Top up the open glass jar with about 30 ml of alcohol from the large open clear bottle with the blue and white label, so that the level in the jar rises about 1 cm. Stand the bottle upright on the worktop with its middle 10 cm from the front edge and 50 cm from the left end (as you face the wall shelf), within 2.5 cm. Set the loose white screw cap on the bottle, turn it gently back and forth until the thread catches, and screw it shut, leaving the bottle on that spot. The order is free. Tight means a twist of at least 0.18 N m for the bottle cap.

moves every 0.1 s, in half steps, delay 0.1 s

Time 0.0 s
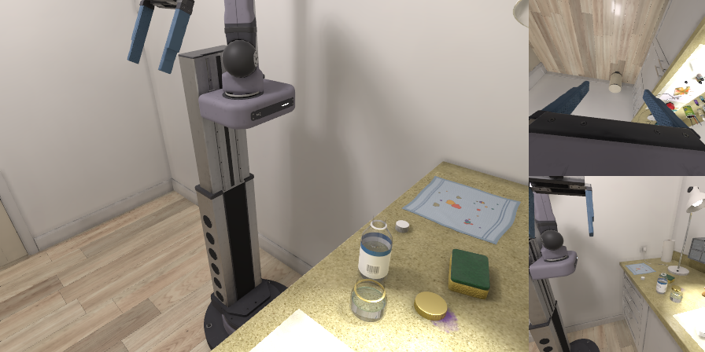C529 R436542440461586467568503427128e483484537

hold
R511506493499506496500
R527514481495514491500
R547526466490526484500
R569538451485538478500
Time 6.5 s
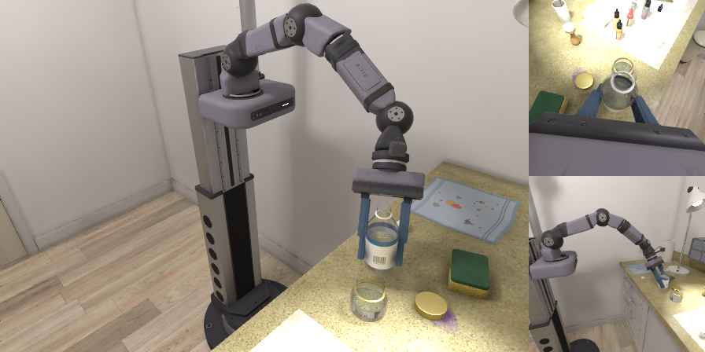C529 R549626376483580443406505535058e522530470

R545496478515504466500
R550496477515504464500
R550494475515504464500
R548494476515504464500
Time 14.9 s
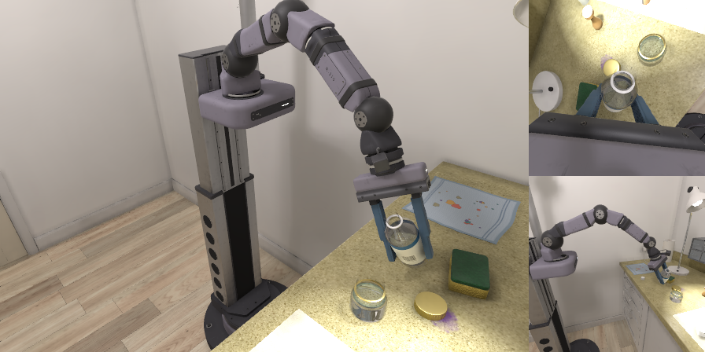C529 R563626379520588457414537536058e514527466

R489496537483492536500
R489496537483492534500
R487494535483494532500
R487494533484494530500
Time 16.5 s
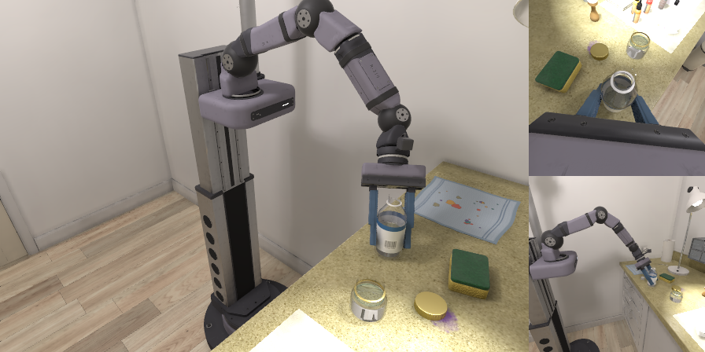C529 R560633394486577437402501522058e529526478

R500500500500500502500
R500502500500500502533
hold
hold
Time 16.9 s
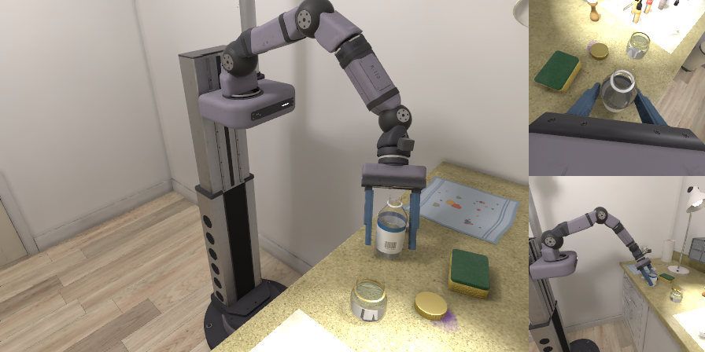C529 R560633394486577437402500522090e529527478

hold
R499498504
R503486519
R509470540
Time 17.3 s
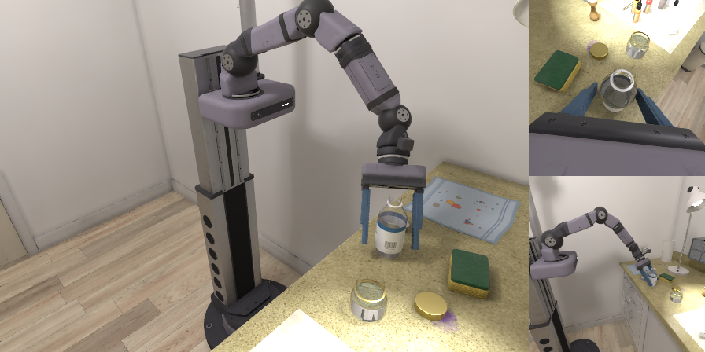C529 R560633395486577437402500522091e529527478

R513454564
R517444581502496500465
R522448576506482501500
R524460560512466504500
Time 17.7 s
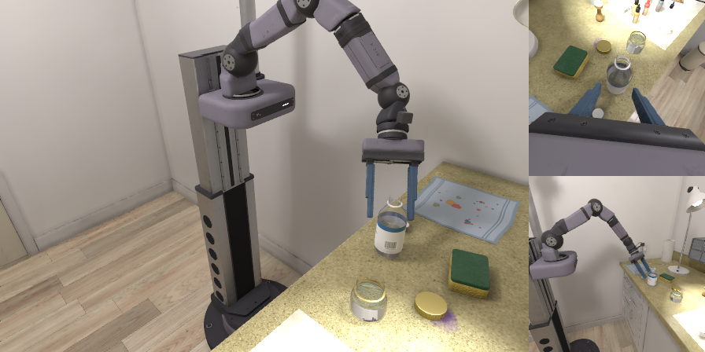C529 R564622409488577437402500519059e529517486

R525480538517452506500
R525494522519444507500
R523502511520446505500
R519502511518454504500
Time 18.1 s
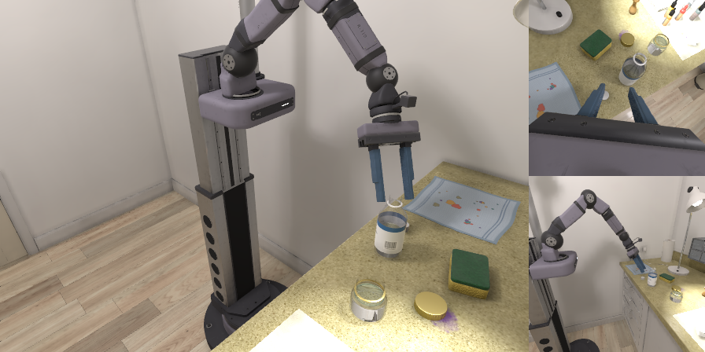C529 R569619417506584446402496483056e523507491

R517500510516458504500
R517498510514458504500
R517498510514460504500
R515500510512460504500
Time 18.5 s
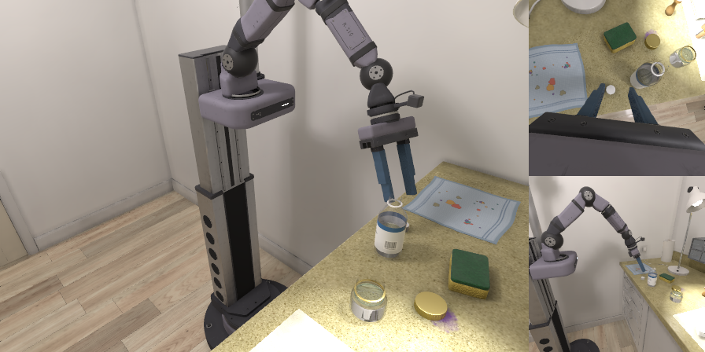C529 R572618419518589459412496453056e518505489

R513504510511456506500
R511504508513452510500
R509506507511448512500
R508508503508442515500
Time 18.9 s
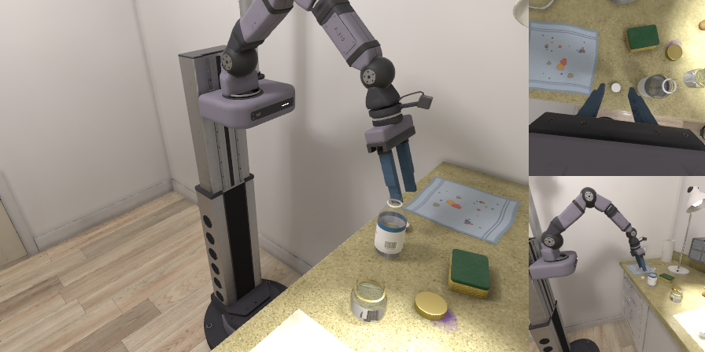C529 R575619420524594474432497427056e517506485

R504512501505440519500
R502512498505440519500
R501512496505440519500
R499512496505440519500
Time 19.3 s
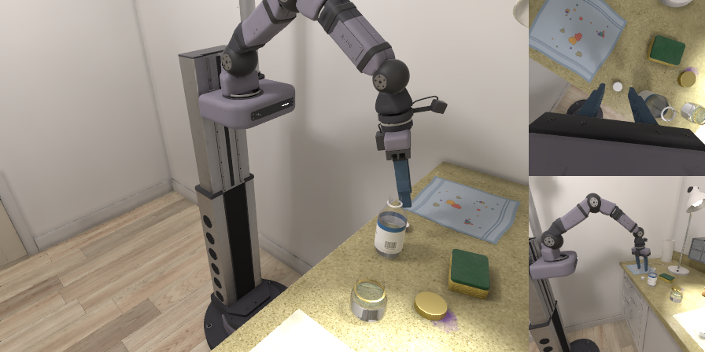C529 R576621420519597489471495405056e519513480

R499512496503440519500
R499512496503442519500
R499512496504450517500
R499514496502456514500
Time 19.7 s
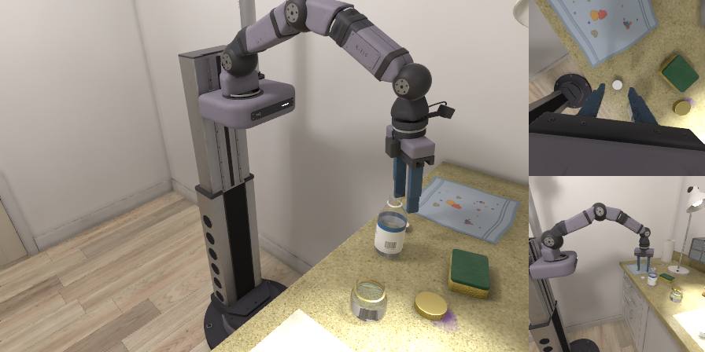C529 R575624419508600498515497401056e523523475

R498518498500466512500
R498526498499476508500
R500526498499486504500
R500516500500494502500
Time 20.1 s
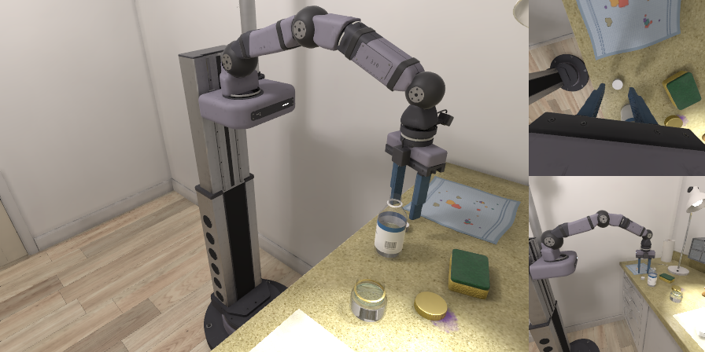C529 R575628419500600500537500407056e527532473

R500506500
hold
R500500500500500500500
hold
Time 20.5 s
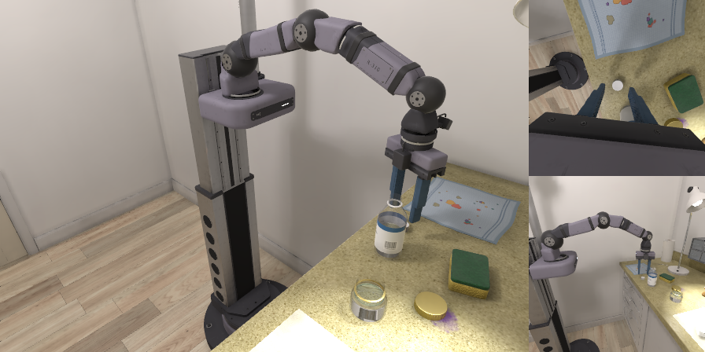C529 R575630419499600500539500408056e527533473

hold
hold
R500502500e500494498
Re502490500
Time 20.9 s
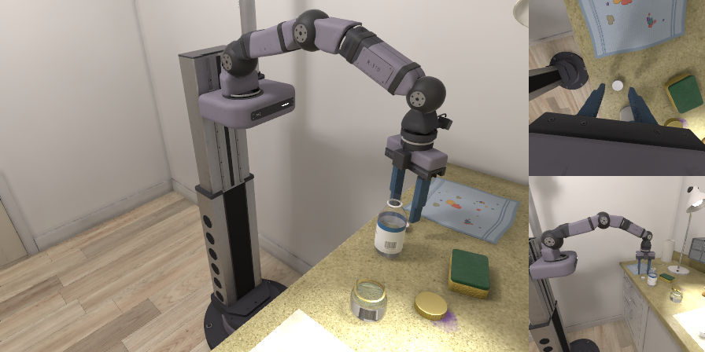C529 R575630419499600500539500408056e527534473

Re503488496
Re503488496
Re503484496
Re503484496
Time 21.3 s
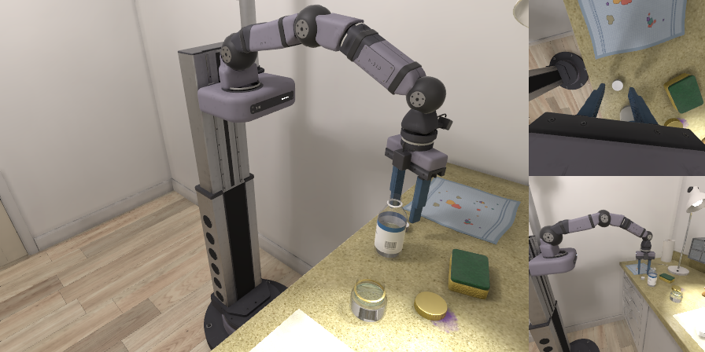C529 R575630419499600500539500408056e528531472

Re503484496
Re503486496
R500500500
R500498500e500492498
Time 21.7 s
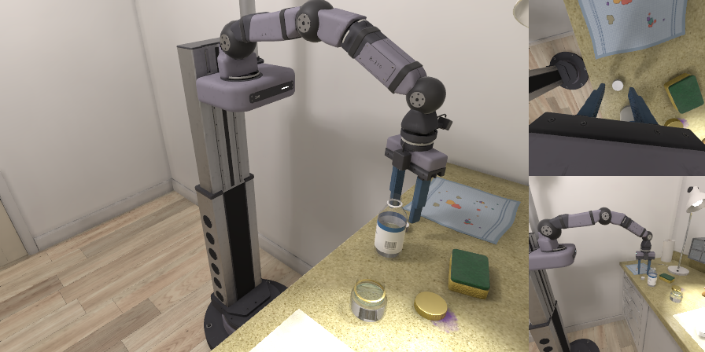C529 R575630419499600500539500408056e529528471

hold
hold
hold
hold
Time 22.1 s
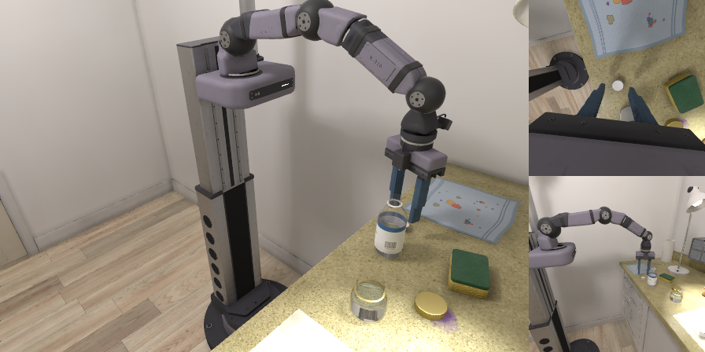C529 R575630419499600500539500408056e529527471

R500512498
R500528498
R500538498500500498500
R500538498500500498487
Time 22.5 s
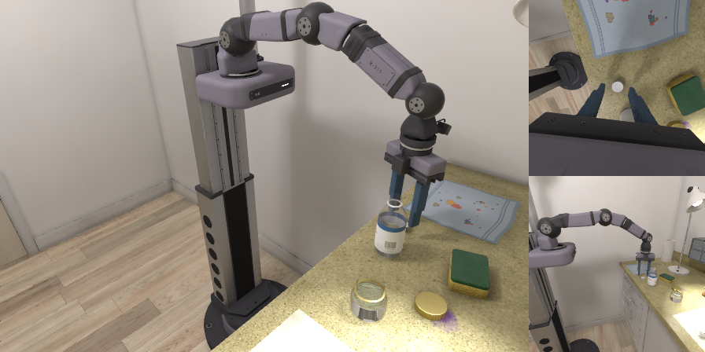C529 R575634419499600500539500408056e529530470

R500530498
R500522498
R500512500
R500506500498500500460
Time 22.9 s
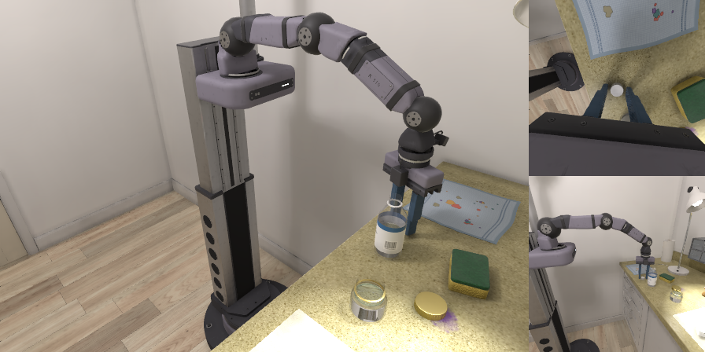C529 R575640418500600500539500408043e530535470

R500502500500500500460
R500500500500500500490
R500500500500500500490
R500496500500500500490
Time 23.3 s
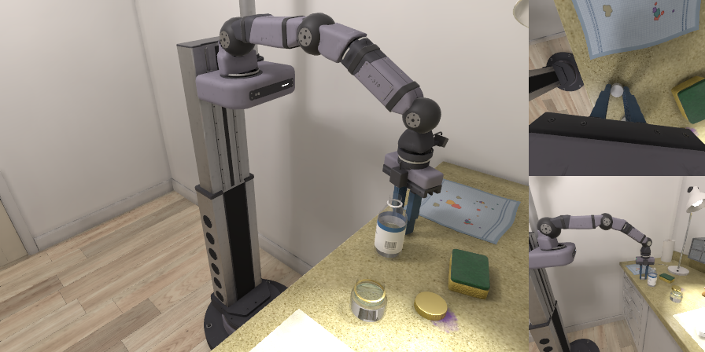C529 R575640418500600500539500408029e530535470

R500478500
R500452500500496500500
R500418500500484500500
R500394500500468500500
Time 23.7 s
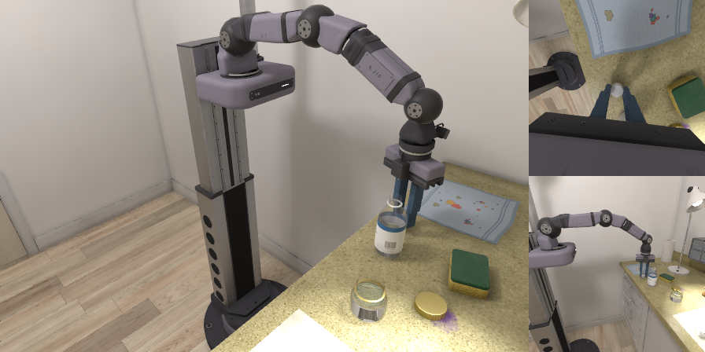C529 R575633418500600500541500409029e529531470

R500380500500452500500
R498378500502442500500
R491386491502436500500
R481408475500436500500
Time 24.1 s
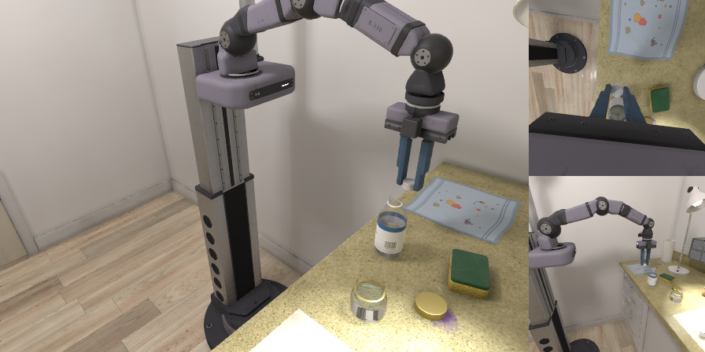C529 R575607418501600500572499430029e527516473

R464448451500440500500
R451484431500444500500
R447506428500450500500
R456508437500460500500
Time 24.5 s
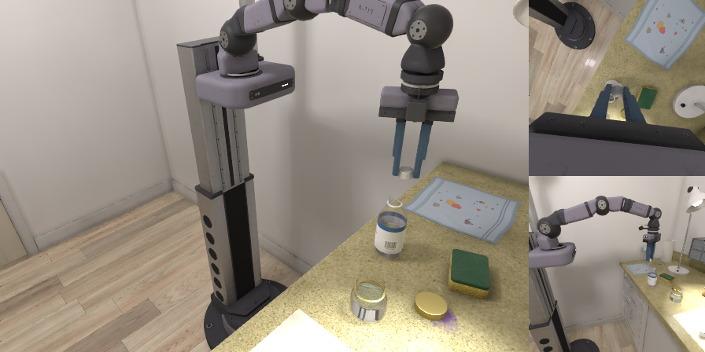C529 R566598407500600500595500468029e522516469

R473512462500472500500
R486520482498482500500
R495516491498490500500
hold
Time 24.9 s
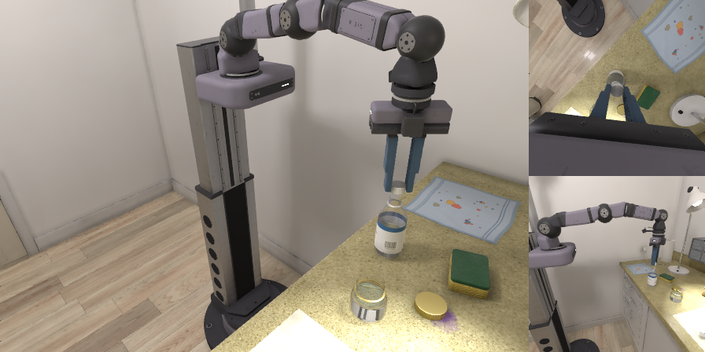C529 R561601400500600500599500486029e520525464

R500502498500498500500
R500502500
hold
hold
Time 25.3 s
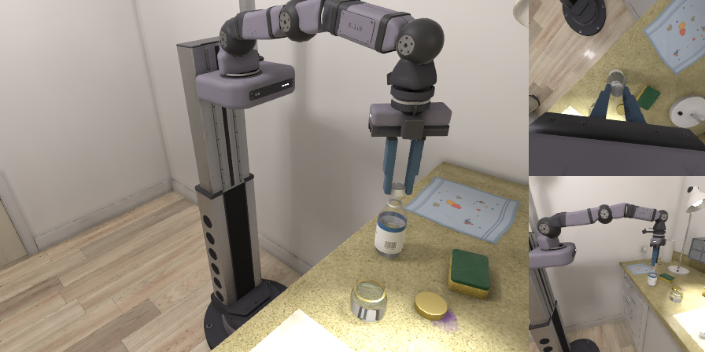C529 R561601399500600500599500488029e520526463

hold
R498504500
R496508499500502502500
R498512500
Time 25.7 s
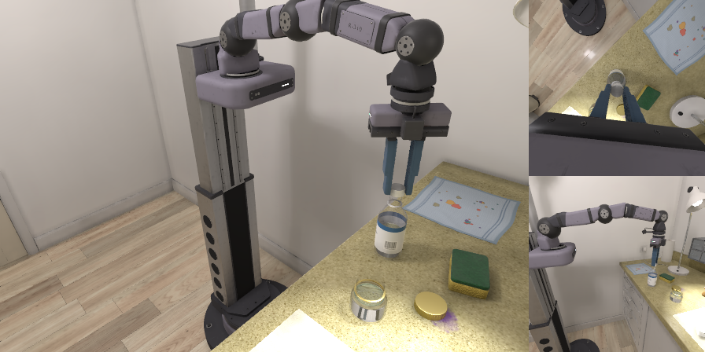C529 R560602399500600500599500488029e519526464

R500512500500498500500
R500508500500484500500
R500508500500470500500
R500510500500464500500
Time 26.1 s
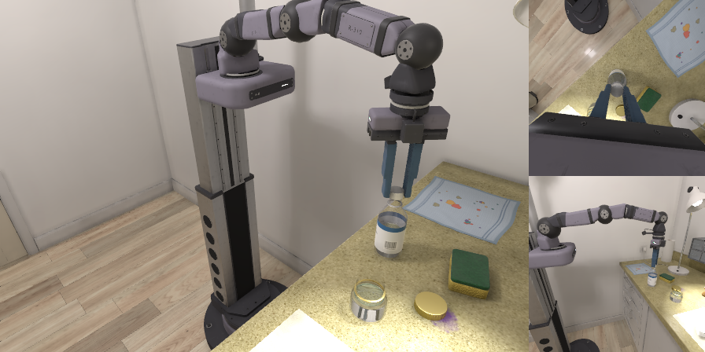C529 R560603399500600499600500495029e520527463

R500508500502468500500
R500502500500494500500
R500502500500522500500
R500502500500534500500
